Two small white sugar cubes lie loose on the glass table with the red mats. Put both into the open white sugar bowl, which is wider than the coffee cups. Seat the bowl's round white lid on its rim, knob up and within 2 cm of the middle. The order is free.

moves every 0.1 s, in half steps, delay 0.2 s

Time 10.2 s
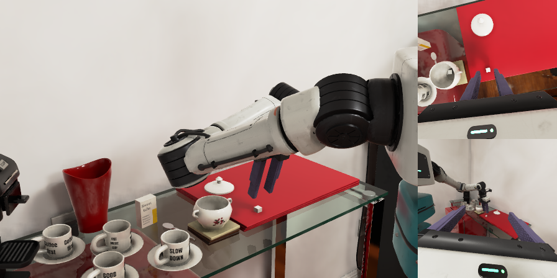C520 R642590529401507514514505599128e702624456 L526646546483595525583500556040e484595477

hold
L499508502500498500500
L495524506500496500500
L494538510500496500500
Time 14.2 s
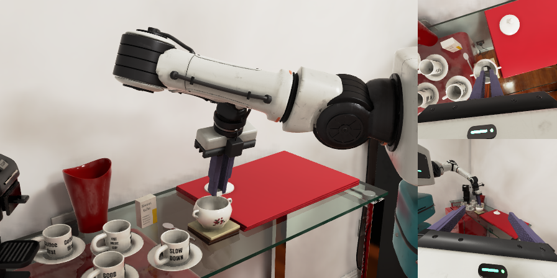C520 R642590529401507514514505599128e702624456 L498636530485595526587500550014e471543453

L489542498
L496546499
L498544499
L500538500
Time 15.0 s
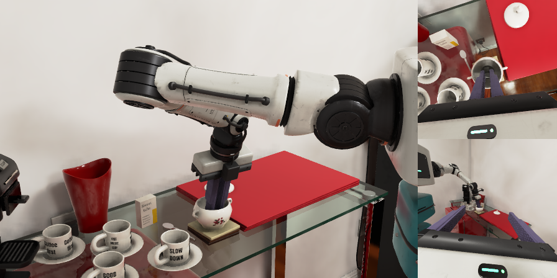C520 R642590529401507514514505599128e702624456 L496651529485595526587500550014e470552456

hold
hold
hold
hold
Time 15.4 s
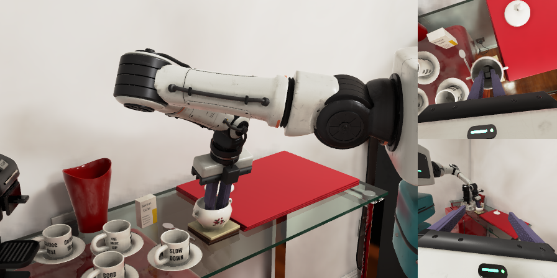C520 R642590529401507514514505599128e702624456 L496651529485596526587500550020e470552456

hold
L500480500
L499456502
L499438502
L500432503500500500500
L502440513
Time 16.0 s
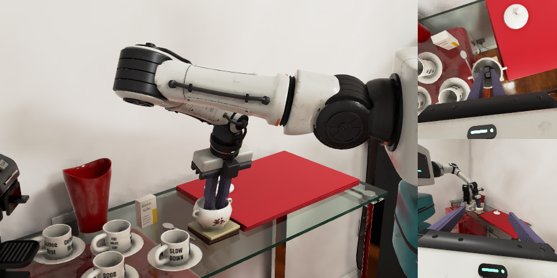C520 R642590529401507514514505599128e702624456 L496643529485595526587500550020e471546454

L505456528500504500500
L506478551502508501500
L506494569502510501526
L506502578503510500500
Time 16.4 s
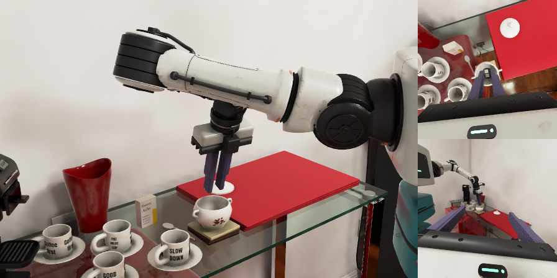C520 R642590529401507514514505599128e702624456 L497633534485595527588500548020e470548455

L508506579504510501500e520652553
L508506585503510503500e537622564
L512506596505512504500
L513510597505512504500
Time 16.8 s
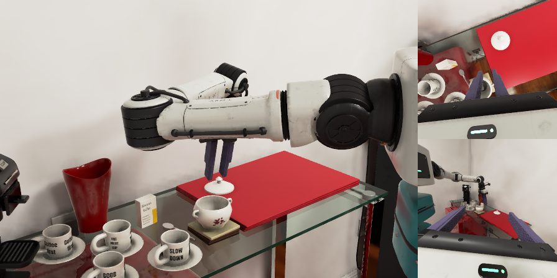C520 R642590529401507514514505599128e702624455 L499633553488595529592499540046e474580467

L513512594506512502500
L508518582504510501500
L504526565503506503500
L502526547
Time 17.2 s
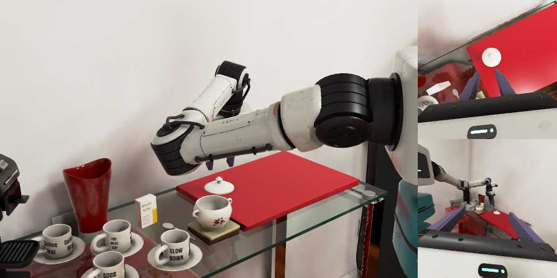C520 R642590529401507514514505599128e702624455 L502637573490594531595499532046e485591482

L499522531
L498514517
L498506506
hold
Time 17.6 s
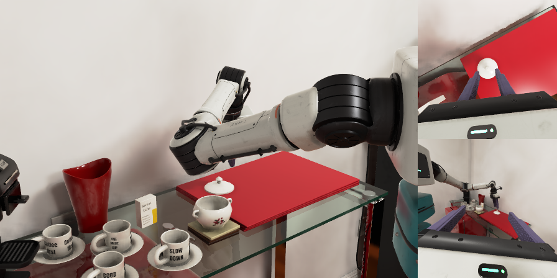C520 R642590529401507514514505599128e702624455 L502642580489594532595500531046e490593487

hold
hold
L498518506
L494536513
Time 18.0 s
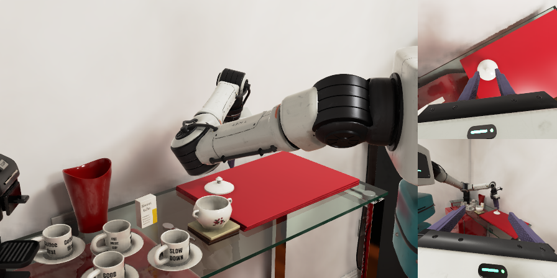C520 R642590529401507514514505599128e702624455 L502642580489594533595500531046e490593487

L494544516
L495540514
L498532511
L498524509
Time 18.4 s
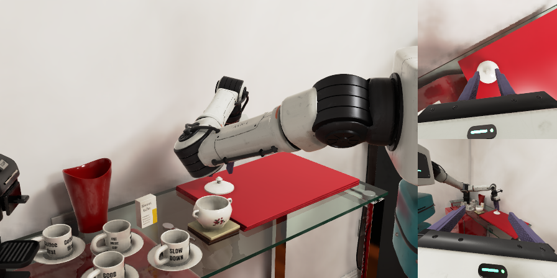C520 R642590529401507514514505599128e702624455 L501649583489594533595500531046e492595489

L496512505
L499504502
hold
hold
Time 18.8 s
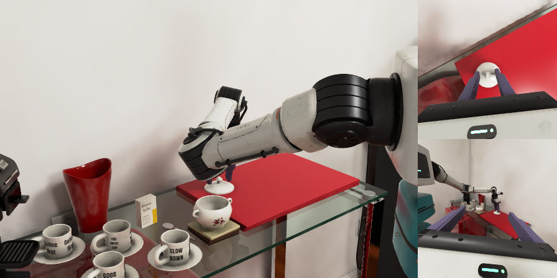C520 R642590529401507514514505599128e702624455 L500654585489594533595500531046e493596489

L500498500500500500460
L500498500500500500460
L500500500500500500460
L500500500
L500500500500500500469
hold
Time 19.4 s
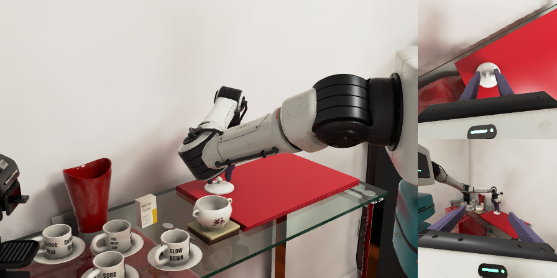C520 R642590529401507514514505599128e702624455 L500653585489594533595500531015e493596489

L500496500
L500476497
L502454491
L501438472500496500500
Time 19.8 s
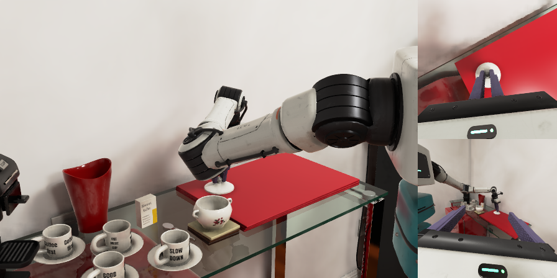C520 R642590529401507514514505599128e702624455 L500650584489594533595500531014e493596489

L500434452500490500500
L500434431500488500500
L500438415498486499500
L500454404498484499500
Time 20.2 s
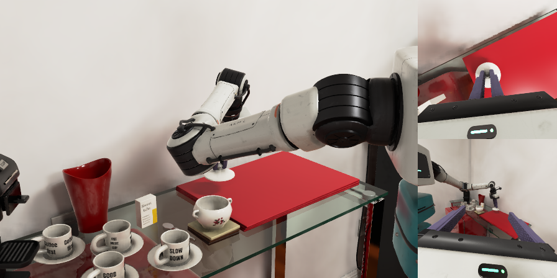C520 R642590529401507514514505599128e702624455 L500635572486593533593500538014e485591483

L499474401498484499500
L500490409496488499500e461458439
L500500425496490499500
L502504446498492499500
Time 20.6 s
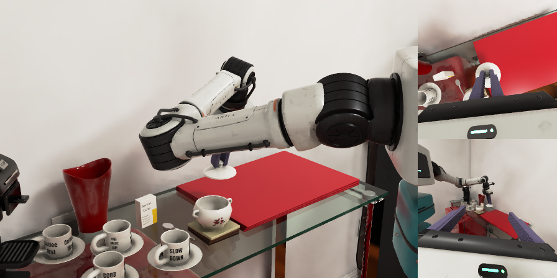C520 R642590529401507514514505599128e702624456 L500630554484593532589500546014e475581469

L503502463498494499500
L502502480
hold
hold
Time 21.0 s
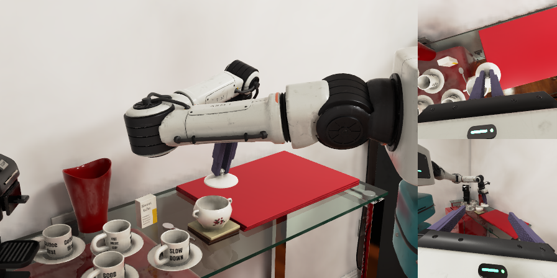C520 R642590529401507514514505599128e702624456 L501631546483594530586500550014e471573462

hold
L490502481
L483506459
L484506446
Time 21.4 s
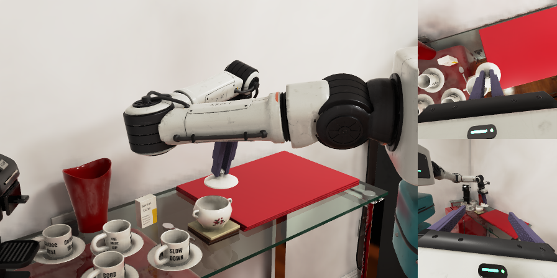C520 R642591529401507514514505599128e702624456 L499631543482594530586500550014e470568460

L485508444
L483514456
L488520471
L495524485
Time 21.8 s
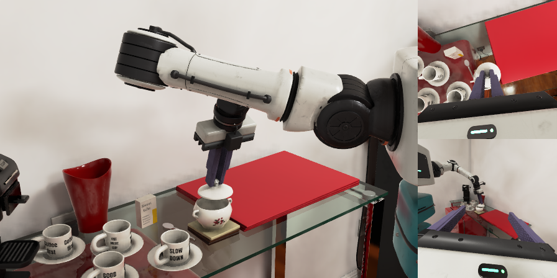C520 R642590529401507514514505599128e702624455 L496633533483594531587500550014e472540453

L497522495
L498514499
hold
hold
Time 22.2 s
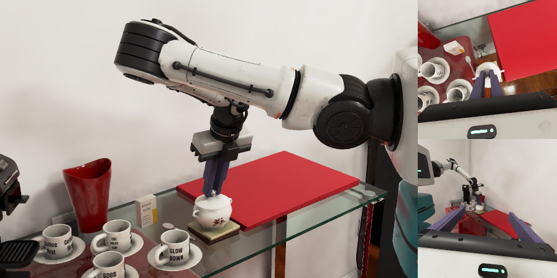C520 R642590529401507514514505599128e702624456 L495638531483594530586500550014e472540453

L500500500500500500529
hold
hold
hold
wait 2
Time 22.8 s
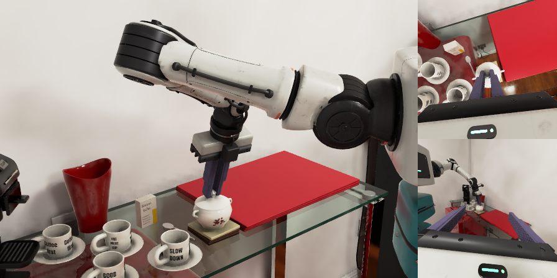C520 R642590529401507514514505599128e702624456 L495638531483594530587500550044e472540453

L503490497
L504474493
L509456487500500500526
L516440476
